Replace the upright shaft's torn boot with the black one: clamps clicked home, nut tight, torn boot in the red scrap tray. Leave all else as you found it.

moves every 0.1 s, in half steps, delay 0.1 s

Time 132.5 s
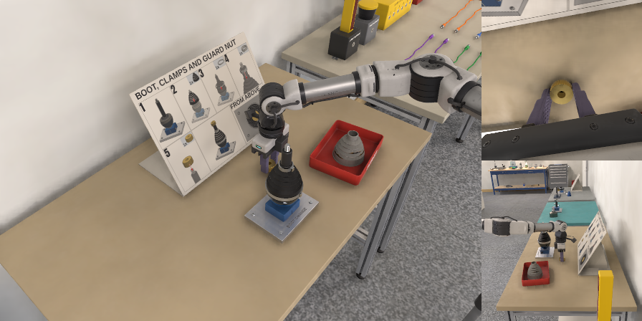C545 R515710454500600500560500580036e604632448

R502468500
R500470500
R500480500
hold
hold
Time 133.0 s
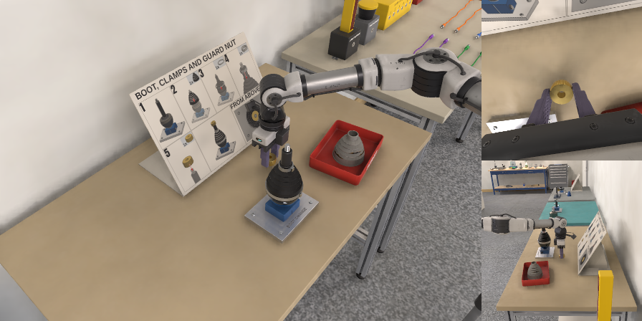C545 R515703454500600500560500580036e604628448

hold
R500474498
R501446494
R501414487
R504400481498498500500
R502390475
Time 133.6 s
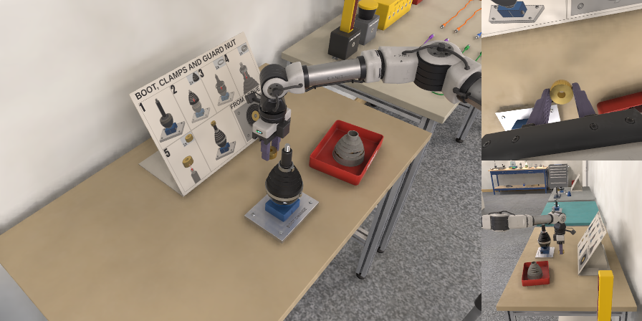C545 R515694453500600501560500580036e605623449

R503392470500496498500
R504392464
R505394460500498500500
R507398451500498500500e505440486
R510404444500496500500
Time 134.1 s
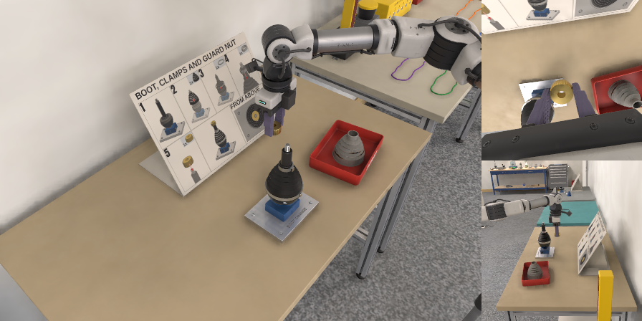C545 R516666445500600500558500582036e607608447

R510414430
R514430419498498499500
R515460408498498499500
R515490406
R511520425
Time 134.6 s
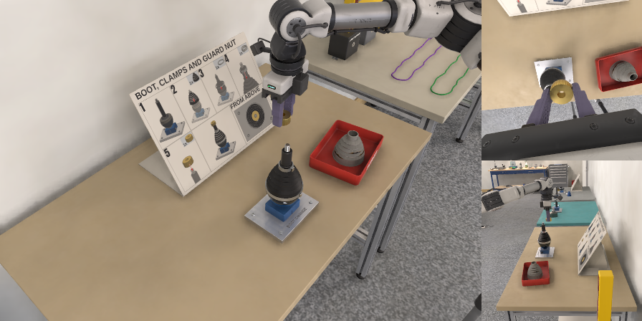C545 R520646426500600500556500583036e608597444

R507534451500500500500
R503528479
R501512494
hold
hold
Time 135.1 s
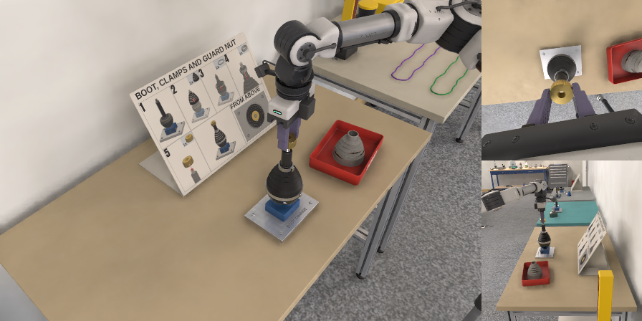C545 R521651415500600500556500583036e607597444

R500506500
R500512500
R500516500
R500514500
R500510500
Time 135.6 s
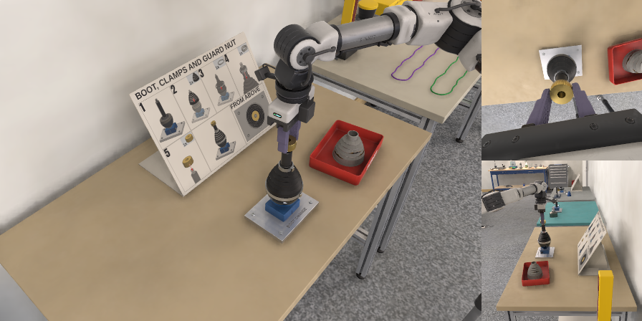C545 R521654415500600500556500583036e607599444

hold
hold
R500504500500516500500
R500504500500536500500
R500504500500566500500
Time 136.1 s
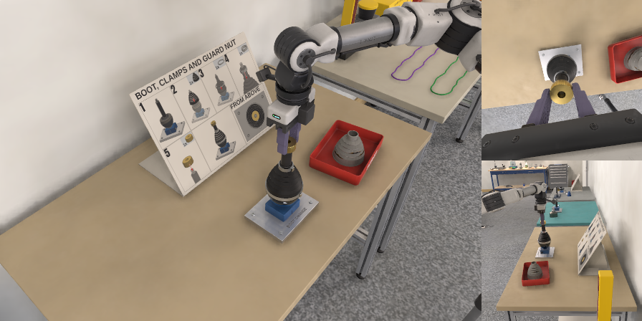C545 R521654414500600500562500579036e607599444

R500504500500592500500e500502500
R500504502500606500500
R500504502500608500500e500498500
R500504502500610500500e499510504
R500502502500610500500
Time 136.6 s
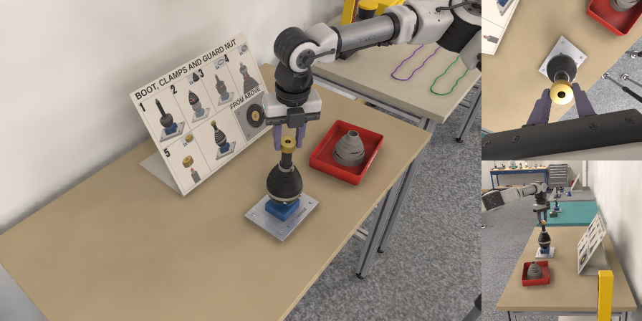C545 R521654414500600500600500507036e607597443

R500502502500610500500
R500502502500610500500e500504502
R502502501500610500500
R502502501500610500500e502500501
R502502501500610500500e501508504
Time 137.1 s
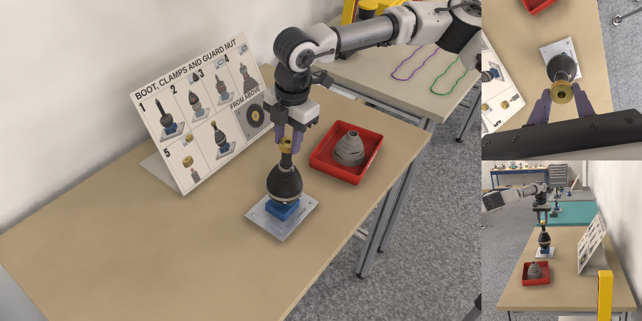C545 R521654414500600500562500421036e607598444

R502502501500610500500
R502502500500610500500
R502502500500610500500e498504500
R502502500500610498500
R502502500498610499500
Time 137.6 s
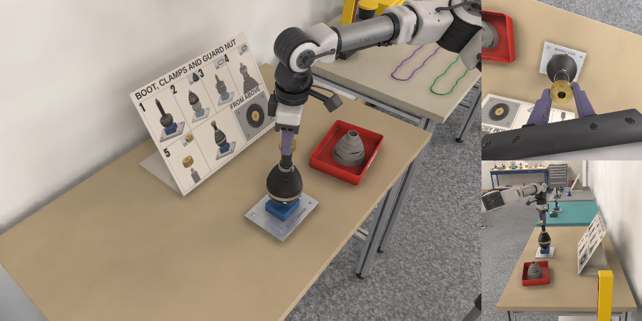C545 R521654415500600500469500405036e607597444

R502502500500610500500e500506502
R502502500500608500500
R502502500498608500500e500498500
R502502500500608500500e501508504
R502502500500608500500
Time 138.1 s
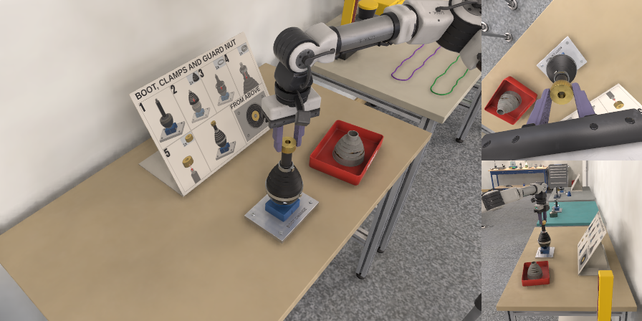C545 R521654415500600500404500472036e607597443

R502502500498608500500e502496500
R500500498498610500500
R500500498500604500500
R500500500500580500500
R500500500500552500500
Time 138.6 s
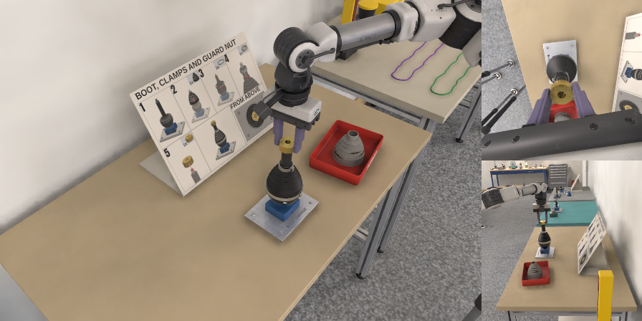C545 R521655415500600500421500561036e608595443

R500500500500526500500
R500500500500510500500
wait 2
R500500500500500500514
R500500500500500500511
hold
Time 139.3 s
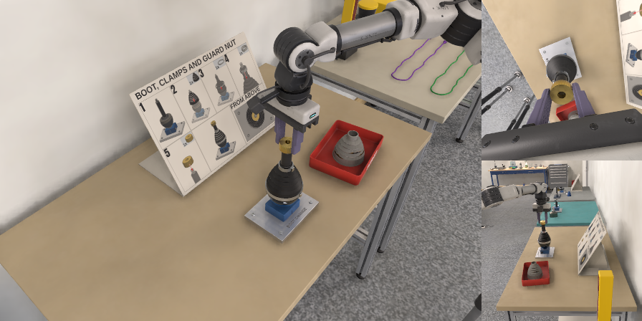C545 R521655415500600500433500574036e608593442

hold
hold
hold
R500500500500496500500
R500500500500484500500
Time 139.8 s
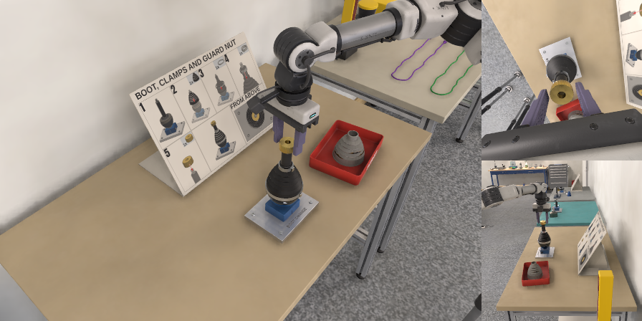C545 R521655415500600500433500574047e608593442

R500500500500466500500
R500500500500434500500
R500500500500404500500
R500500500500388500500
R500500500500386500500
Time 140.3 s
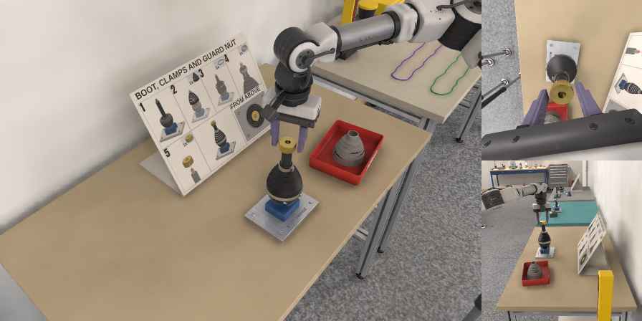C545 R521655415500600500404500528047e608596443

R500500500500386500500
R500500500500386500500
R500500500500386500500
R500502500500386500500
R500502500500386500500e493528506
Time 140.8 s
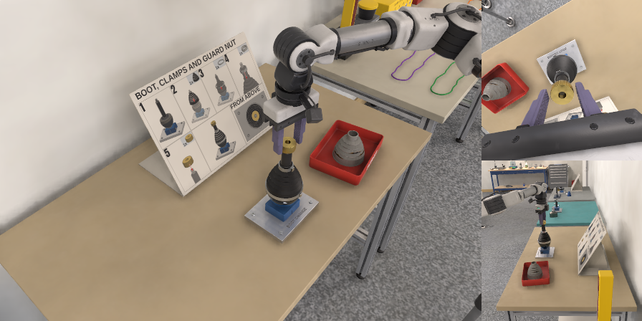C545 R521654415500600500427500432047e607602445

R500500500500384500500
R498500500500384500500
R500500500500386500500
R500500500500386500500
R500500500500386500500
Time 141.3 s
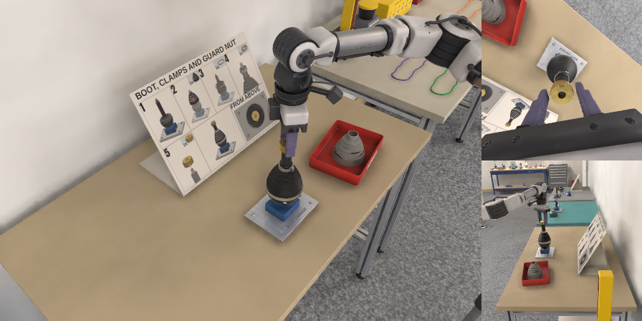C545 R521655415500600500521500402047e605608446

R500500500500386500500
R500500500500386500500
R500502500500386500500
R500500500500386500500e500500500
R500500500500386500500e504488499
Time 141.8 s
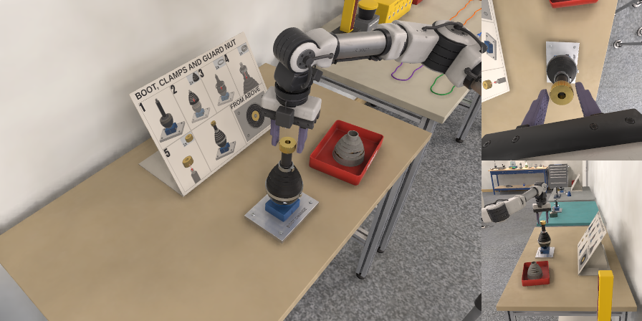C545 R521655415500600500594500467047e605612447

R500500500500386500500
R500500500500386500500
R500500500500384498500
R500500500500384500500e498506500
R500500500500386500500e504486499
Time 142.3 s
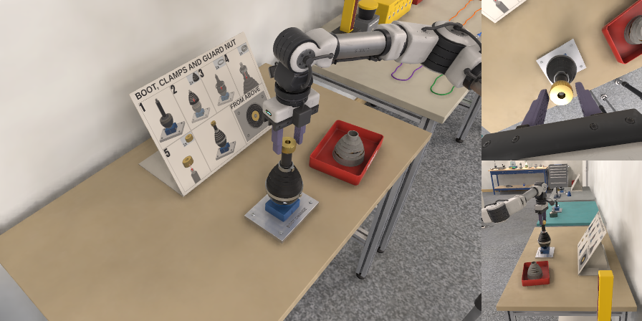C545 R521654415500600500577500564047e605612447

R500500500500386500500
R500498500500390500500
R500502500500416500500
R500500500500446500500
R500500500500474500500
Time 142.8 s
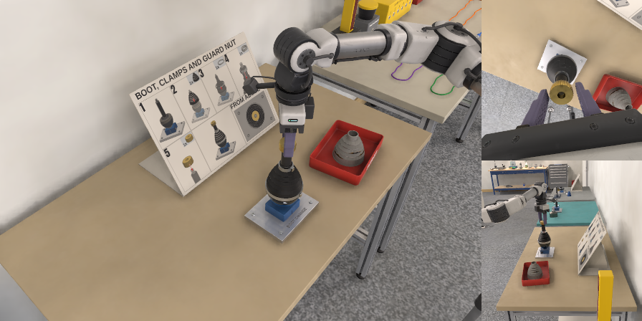C545 R521655415500600500499500600047e605612447

hold
hold
R500500500500500500460
R500500500500500500460
R500500500500500500460
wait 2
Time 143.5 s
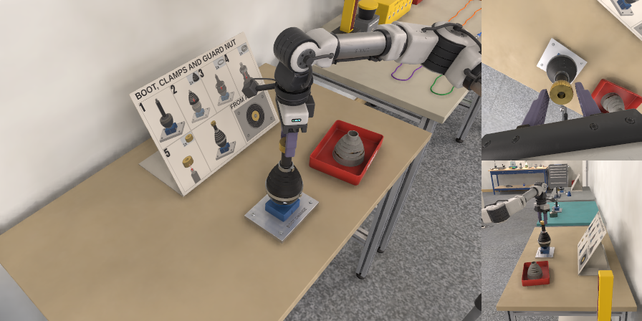C545 R521654415500600500491500600039e605612447

R500500500500500500490
R500500500500504500490
R500502500500516500490
R500502500500534500500
R500502500500568500500
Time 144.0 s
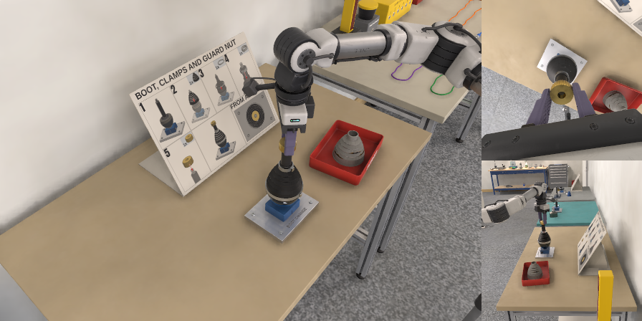C545 R521654415500600500499500600037e605612447

R500502500500598500500
R500502500500612500500
R500502500500614500500
R500502500500614500500
R500502500500616500500
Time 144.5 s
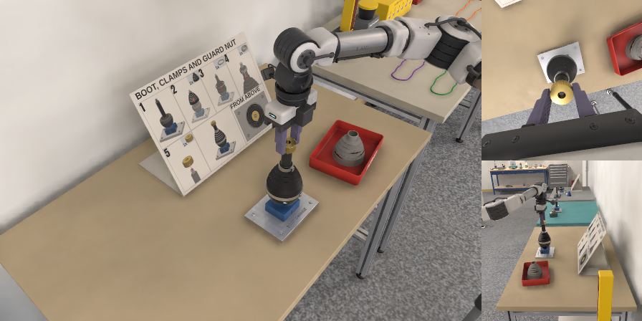C545 R521655415500600500577500564037e605609446

R500502500500616500500
R500500500500616500500
R500500500500614500500
R500500500500614500500
R500500500500616500500
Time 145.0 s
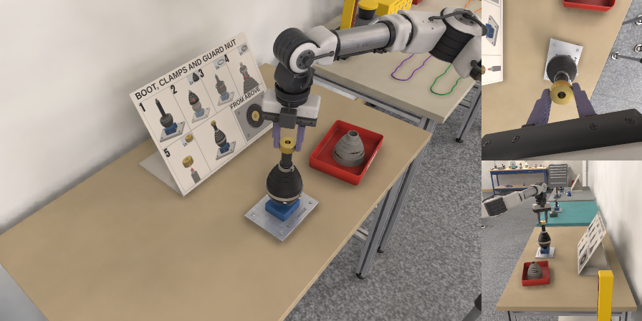C545 R521655415500600500594500466037e606604445

R500500500500616500500
R500500500500616500500
R500500500500614500500
R500500500500614500500e504492499
R500500500500616500500
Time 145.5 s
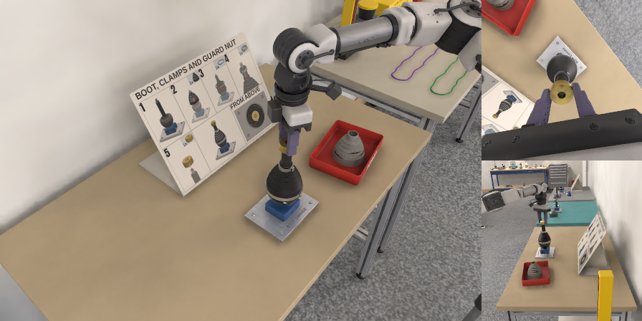C545 R521655415500600500519500402037e607598444

R500500500500616500500e503490497
R500500500500616500500e500506502
R500500500500614500500
R500500500500614500500e502498500
R500500500500616500500e501508504
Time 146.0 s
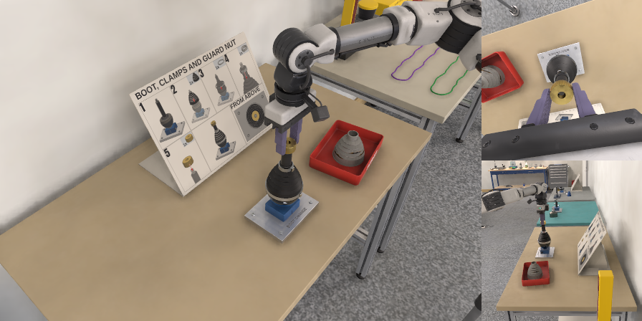C545 R521655415500600500426500433037e607598444

R500498500500616500500
R500498500500616500500e502496500
R500498500500616500500e500506502
R500498500500614500500
R500498500500610500500
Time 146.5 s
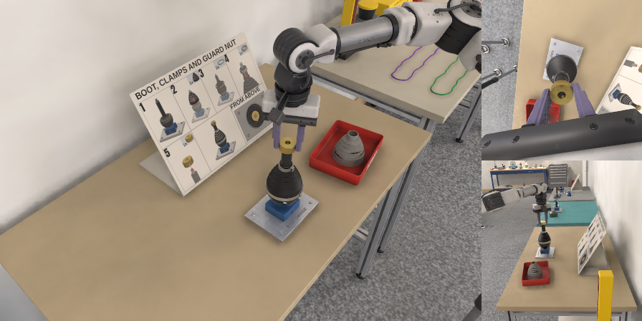C545 R521655415500600500405500531037e607598444

R500500500500586500500
R500500500500554500500e499492496
R500500500500526500500
hold
hold
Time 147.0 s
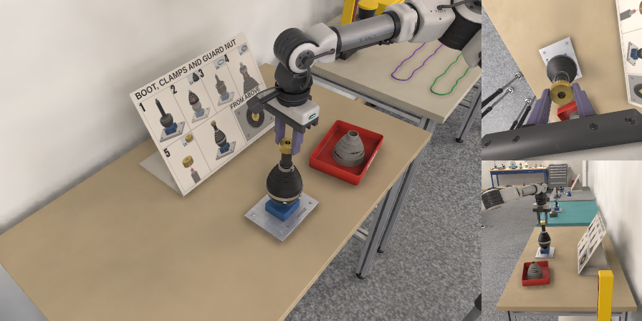C545 R521655415500600500435500576037e608595443

R500500500500500500514
R500500500500500500510
hold
hold
hold
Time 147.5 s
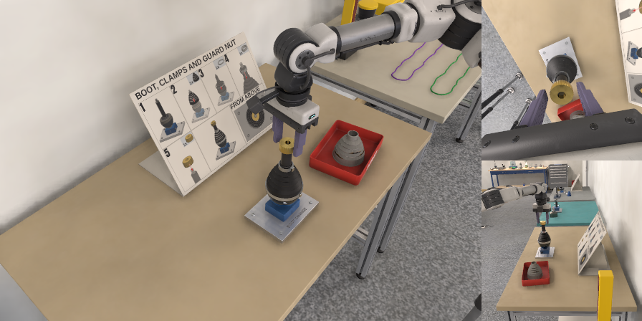C545 R521655415500600500435500576051e608595443

hold
R500500500500498500500
R500500500500484500500
R500500500500464500500
R500500500500432500500
R500500500500404500500
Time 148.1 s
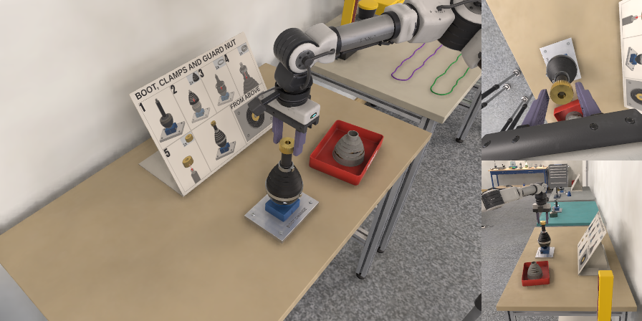C545 R521655415500600500426500567047e608596443

R500500500500388500500
R500500500500384500500
R500500500500384500500
R500500500500386500500
R500500500500386502500
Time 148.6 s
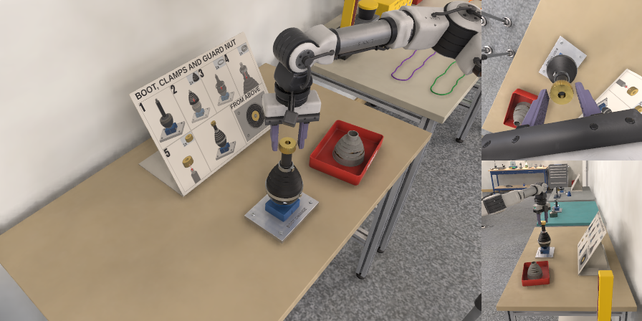C545 R521655415500600500402500478047e607602445

R500502500500384500500
R500500500500384500500
R500500500500384500500
R500500500500386500500
R500500500500386500500
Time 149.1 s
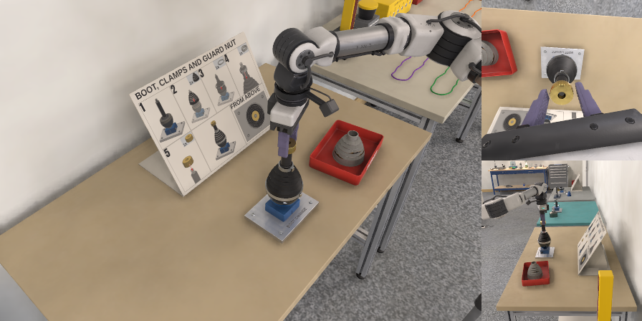C545 R521655415500600500469500405047e606607446

R500500500500384500500
R500500500500384500500
R500500500500384500500
R500502500500386500500
R500500500500386500500e502502501
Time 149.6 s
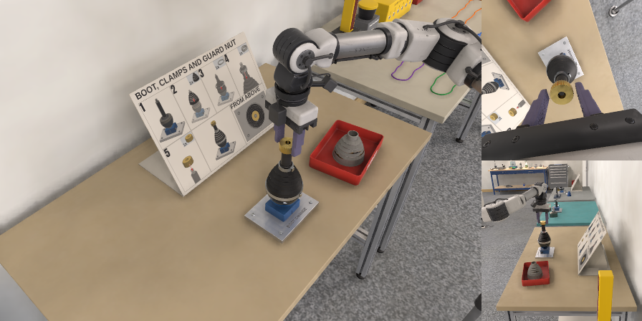C545 R521655415500600500566500425047e605611446

R500500500500384500500e502492500
R500500500500384500500
R500500500500384500500
R500500500500386500500
R500500500500386500500e496504499
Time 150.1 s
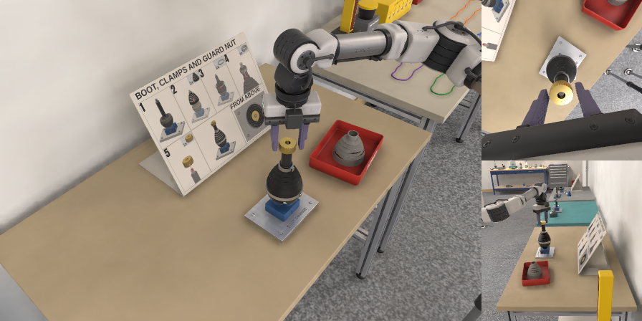C545 R521655415500600500598500518047e605612447

R500500500500384498500e501486498
R500500500500384498500
R500500500500386500500
R500500500498390500500
R500500500500414500500
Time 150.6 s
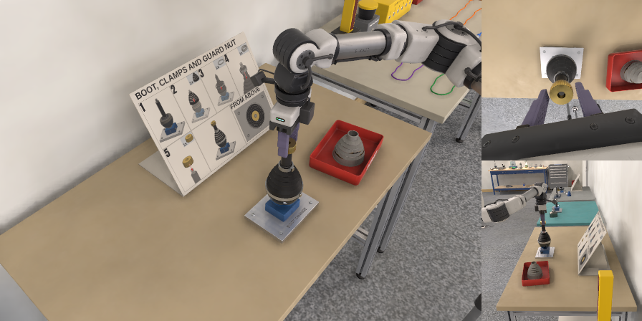C545 R521655415500600500535500594047e605612447

R500500500500446500500
R500500500500474500500
hold
hold
R500500500500500500460
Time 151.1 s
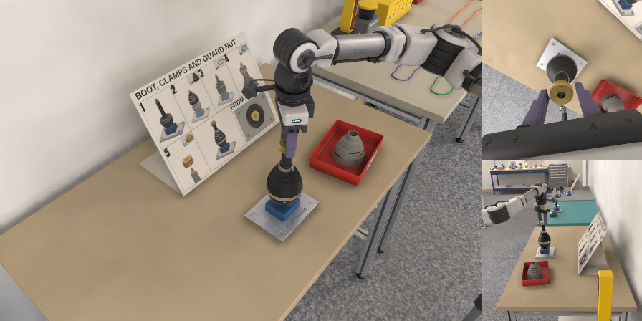C545 R521655415500600500490500599047e604614447

R500500500500500500460
R500500500500500500460
hold
R500500500500500500460
R500500500500500500490
R500500500500504500490
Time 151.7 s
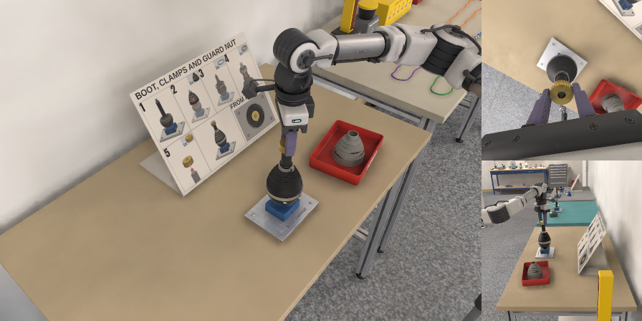C545 R521655415500600500490500599037e604614447

R500502500500516500490
R500502500500534500500
R500502500500568500500
R500502500500598500500
R500502500500612500500
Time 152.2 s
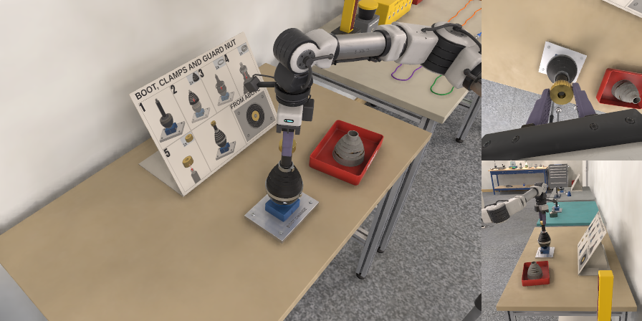C545 R521655415500600500525500597037e605613447

R500502500500614500500
R500502500500614500500
R500502500500616500500
R500502500500616500500
R500500502500616500500
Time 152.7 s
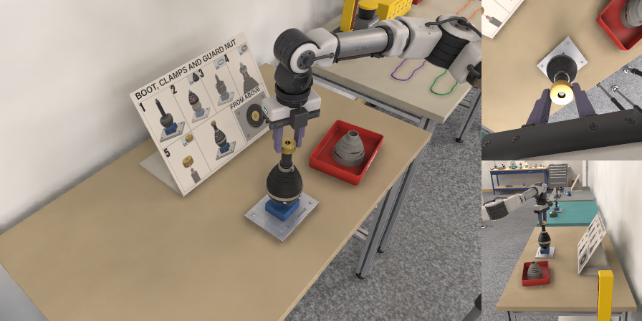C545 R521655414500600500596500528037e606609446

R500500502500614500500
R500500500500614500500
R500500500500616500500
R500500500500616500500
R500500500500616500500
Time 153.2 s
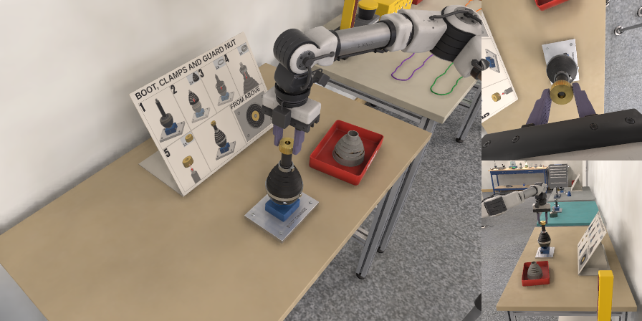C545 R521655414500600500573500432037e606603445

R500500500500616500500
R500500500500614500500
R500500500500614500500e503488497
R500500500500616500500e500500500
R500500500500616500500
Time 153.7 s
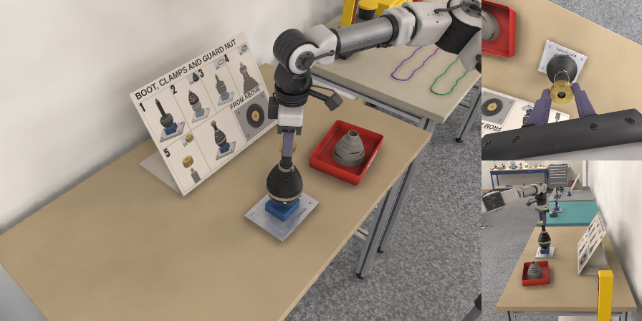C545 R521655415500600500479500402037e607598444

R500500500500614500500e502498500
R500500500500614500500e500504502
R500498500500616500500
R500498500500616500500e502498500
R500498500500616500500e500506502
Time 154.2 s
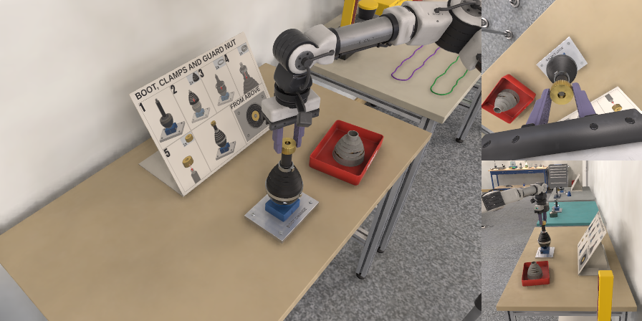C545 R521655415500600500405500468037e607597444

R500498500500616500500
R500498500500614502500
R500498500500610500500
R500498500500584500500
R500500500500554500500
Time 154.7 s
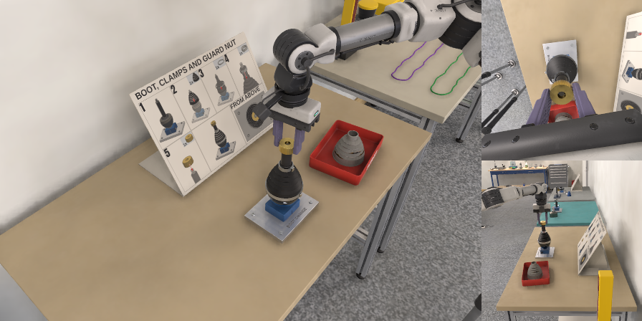C545 R521655415500600500422500563037e608595443

R500500500500526500500
R500500500500510500500
hold
hold
R500500500500500500514
R500500500500500500510
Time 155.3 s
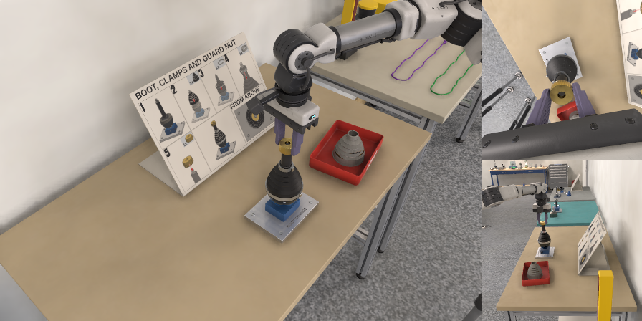C545 R521655415500600500434500575037e608593442

hold
hold
hold
hold
R500500500500498500500
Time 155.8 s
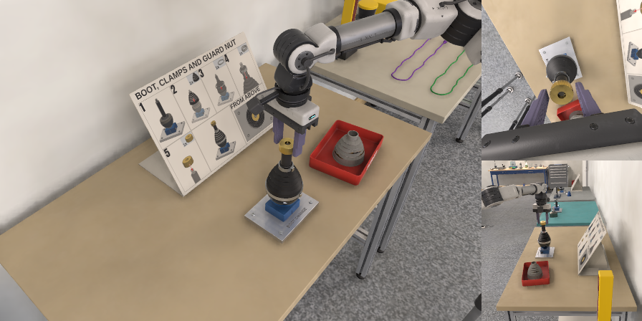C545 R521655415500600500434500575047e608593442

R500500500500484500500
R500500500500464500500
R500500500500432500500
R500500500500404500500e496530511
R500500500500390500500
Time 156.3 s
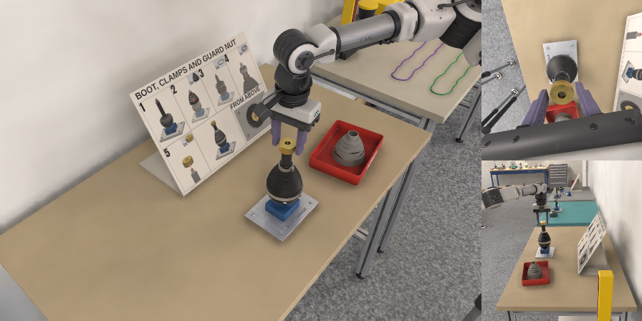C545 R521655415500600500412500548047e608594442

R500500500500386500500
R500500500500384500500
R500500500500384500500
R500502500500386500500
R500500500500386500500
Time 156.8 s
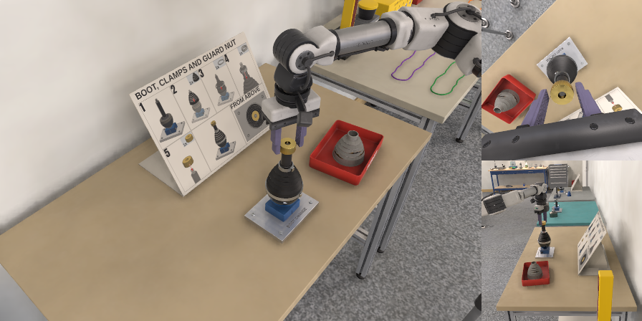C545 R521655415500600500414500449047e607602445

R500500500500386500500
R500500500500386500500
R500500500500386500500
R500502500500384500500
R500500500500384500500
